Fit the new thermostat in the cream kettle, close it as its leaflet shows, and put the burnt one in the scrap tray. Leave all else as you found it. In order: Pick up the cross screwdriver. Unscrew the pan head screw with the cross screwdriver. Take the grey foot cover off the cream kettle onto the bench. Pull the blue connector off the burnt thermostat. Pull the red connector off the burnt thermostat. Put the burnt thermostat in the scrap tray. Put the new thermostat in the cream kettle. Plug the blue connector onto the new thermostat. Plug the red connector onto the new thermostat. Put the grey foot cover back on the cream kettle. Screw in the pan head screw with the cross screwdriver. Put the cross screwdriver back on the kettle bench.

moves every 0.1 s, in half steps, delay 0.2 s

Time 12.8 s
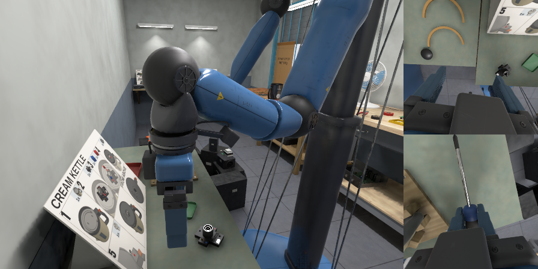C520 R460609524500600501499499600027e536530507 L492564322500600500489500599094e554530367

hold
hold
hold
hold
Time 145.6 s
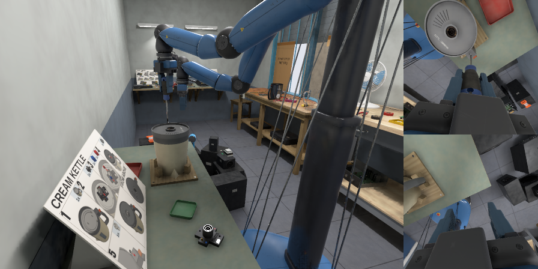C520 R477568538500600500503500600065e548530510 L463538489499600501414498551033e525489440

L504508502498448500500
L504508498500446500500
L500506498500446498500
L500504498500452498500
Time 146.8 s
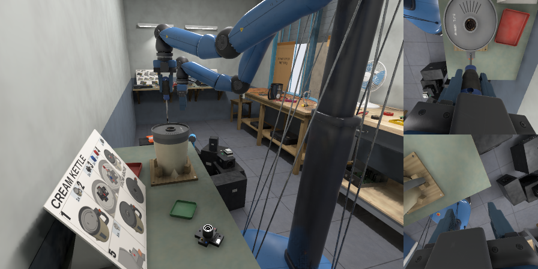C520 R477568538500600500503500600065e548530510 L464537490499600500400499492033e525489440

hold
hold
hold
hold
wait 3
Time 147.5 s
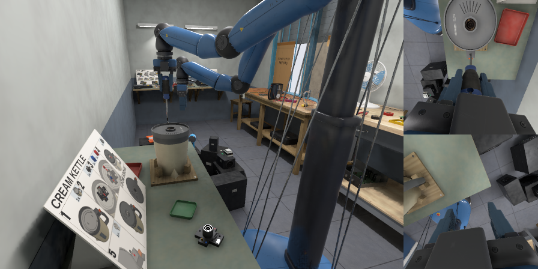C520 R477568538500600500503500600065e548530510 L463537490499600500400499492033e525489440

L504498500500520502500
L504498500500554502500
L502500500500576500500
L500498498500582498500
L498498500500584498500
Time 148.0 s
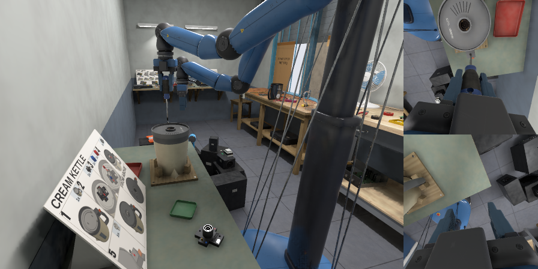C520 R477568538500600500503500600065e548530510 L464537489498600500402498519033e526490440

L500500500500584500500
L502500500500584500500
L502498500500584500500
L502498500500584500500
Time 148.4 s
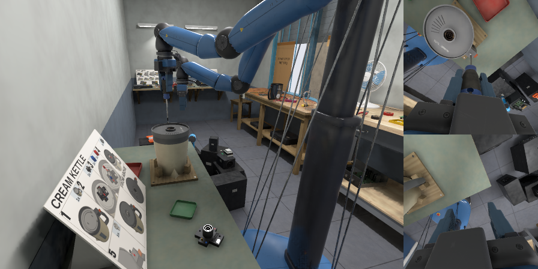C520 R477568538500600500503500600065e548530510 L463537489499600501432499574033e525489440

L502498500500584500500
L502498500500582500500
L502498498500584500500
L502500498500584500500
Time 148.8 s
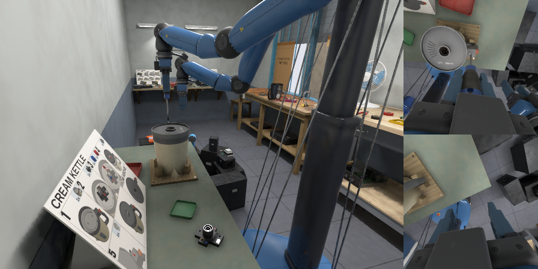C520 R477568538500600500503500600065e548530510 L463536489500600501490499599033e525489440

L500500498500584500500
L500498498500584500500
L500498500500584500500
L502498500500584500500
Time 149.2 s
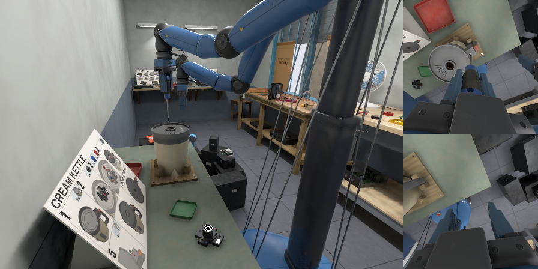C520 R477568538500600500503500600065e548530510 L463537489501600501551498586033e525489440

L500498500500584500500
L500498500500584500500
L500498500500584500500
L500500500500566500500
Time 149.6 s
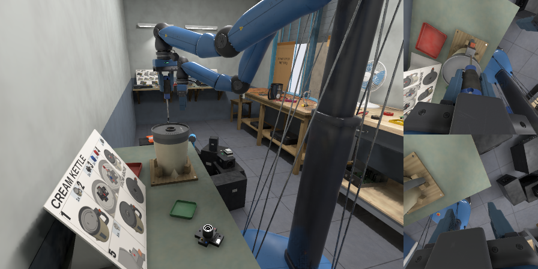C520 R477568538500600500503500600065e548530510 L463537489502600501592498538033e525488440

L500500500500530500500
hold
hold
L502498500500500500500
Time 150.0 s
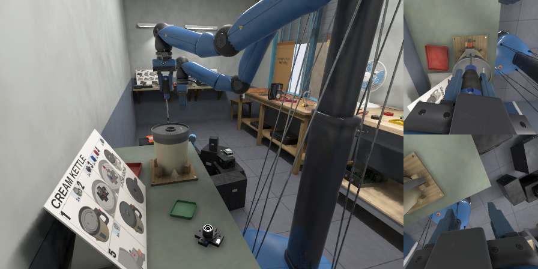C520 R477568538500600500503500600065e548530510 L462536489502600500600498501033e525488441

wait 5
L498498500
hold
hold
hold
hold
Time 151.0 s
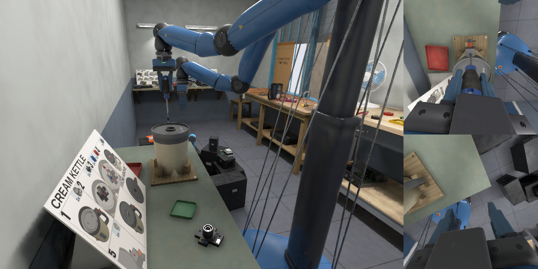C520 R477568538500600500503500600065e548530510 L462536489502600500600498501033e524487441

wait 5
L500500500
hold
L498498500
hold
L500498500
hold
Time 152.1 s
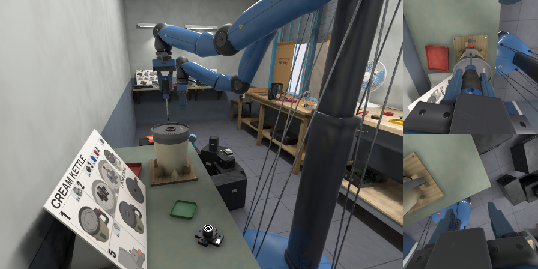C520 R477568538500600500503500600065e548530510 L462537490502600500600498501033e524487441

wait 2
L502500500
L502502500
L500504500
L500504500
L500504500
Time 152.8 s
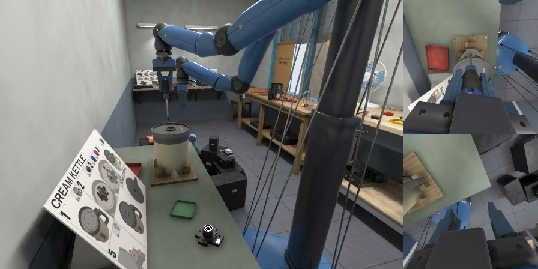C520 R477568538500600500503500600065e548530510 L462537490502600500600498501033e524487441

L502506500
L502506500
L502504500
L502504500
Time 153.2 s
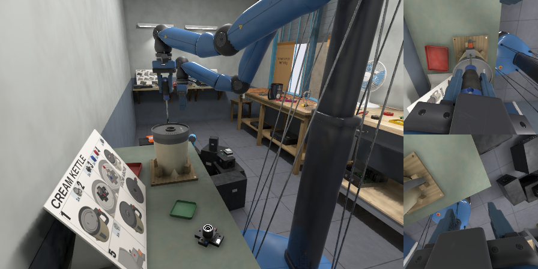C520 R477568538500600500503500600065e548530510 L462538490502600500600498501033e524487441

hold
L502506498
hold
L500506500
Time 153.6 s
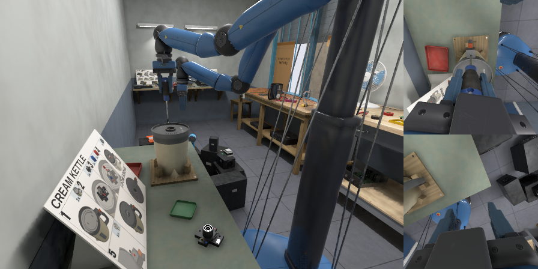C520 R477568538500600500503500600065e548530510 L462538490501600500600499501033e524487441

hold
hold
L502508498
L502508498500488500500
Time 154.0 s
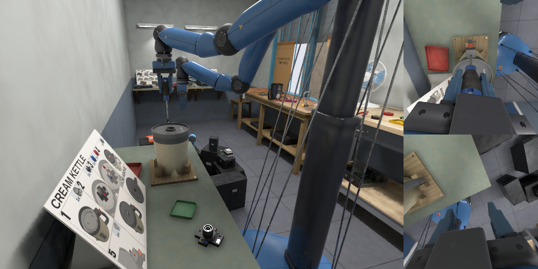C520 R477568538500600500503500600065e548530510 L462539490502600500600498501033e524487441

L502508498500468500500
L502506500500452500500
L500508500500448498500
L500508500500448498500
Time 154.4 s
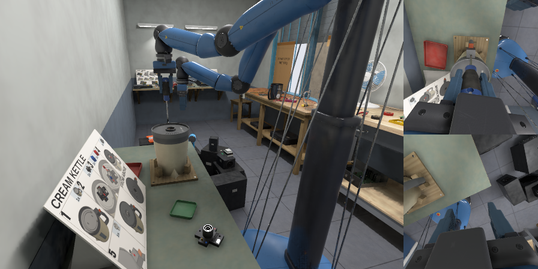C520 R477568538500600500503500600065e548530510 L462538490501600500599499517033e525488441

L500506500500446498500
L500508500500446498500
L504508502500446500500
L502508500500446500500
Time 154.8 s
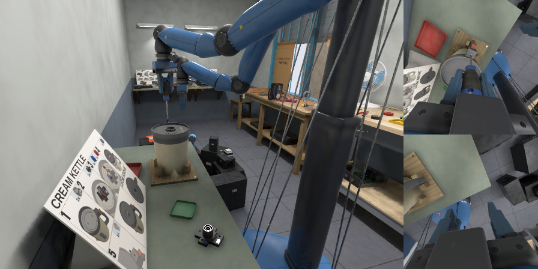C520 R477568538500600500502500600065e548530510 L462539489501600501584499554033e524487441

L500506500500448498500
L500506498502448498500
L502508500502446500500
L502508502500446500500
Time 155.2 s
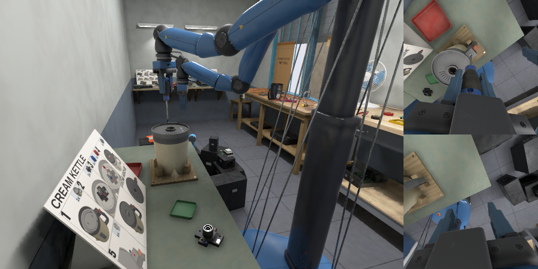C520 R477568538500600500503500600065e548530510 L462539489501600501556499583033e524487441

L500508500500446498500
L500506500500446498500
L502506496502448500500
L500508498502448500500
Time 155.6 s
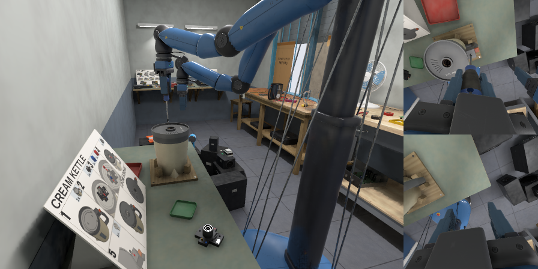C520 R477568538500600500503500600065e548530510 L462539489500600501519499598033e525488440

L498506502500446498500
L498506500500446498500
L500506500500448500500
L500508500500448500500
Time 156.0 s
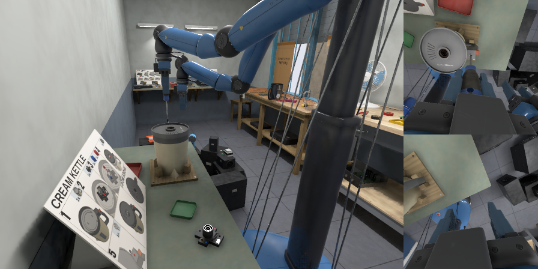C520 R477568538500600501503499600065e548530510 L463539489500600501479499598033e525488440

L500508500500446500500
L500506500500446500500
L500506500500446500500
L498506500500446500500
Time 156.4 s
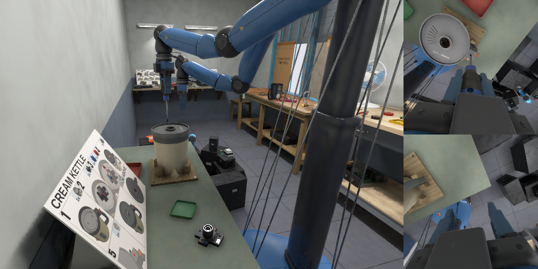C520 R477568538500600500503500600065e548530510 L463539489499600501443499582033e525489440

L498508498502446500500
L502508498502446502500
L502506498500448502500
L500506502498448500500
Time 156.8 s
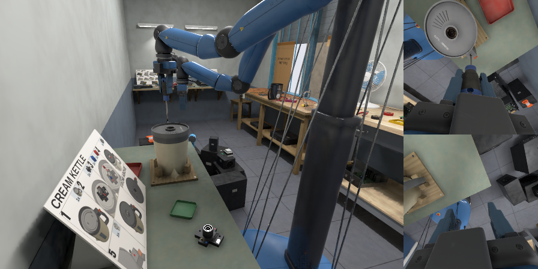C520 R477568538500600500503500600065e548530510 L463539489499600501415498553033e525489440

L500506500500446500500
L498508500500446500500
L498508500500446500500
L500502498500462500500
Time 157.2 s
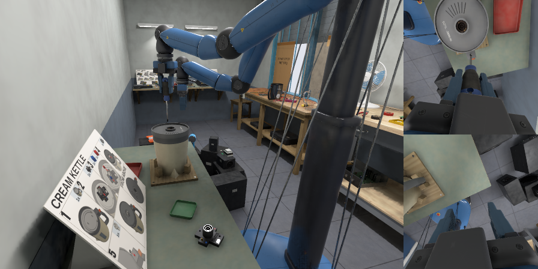C520 R477568538500600500503500600065e548530510 L464539489498600500401498516033e526490440

L500498498
L502498500500502502500
L500498500500508502500
L498498500500508500500
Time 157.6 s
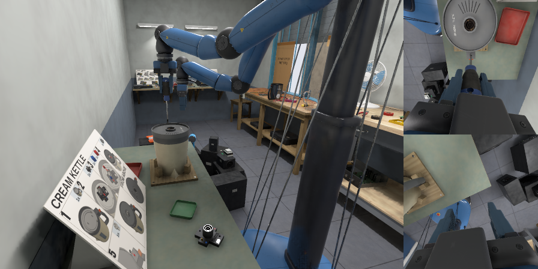C520 R477568538500600500503500600065e548530510 L464538489499600500400499495033e526490440

L498496500
L500494500
L500494500
L500496500
